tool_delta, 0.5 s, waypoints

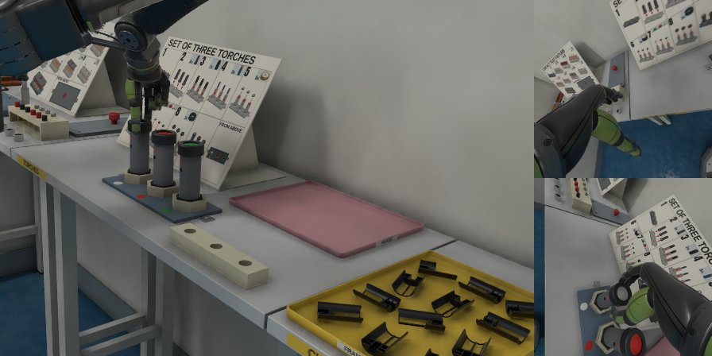R -235 294 1216, 0 100 -1, -1 1 100, 55, tips 15 12 125, 24 82 125, 6 82 125, -10 40 66, -21 39 59. L -550 240 1318, 1 100 0, -46 0 -89, 96, tips 15 12 123, 21 -106 124, 4 -106 125, -13 -107 122, -28 -104 102. Base. Camera 422, 2 31 95, 100 -7 0

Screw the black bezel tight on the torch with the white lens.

R499504499499500437501t500500500i500501500r500500500l501500500 L499500500500500500500 B500500500
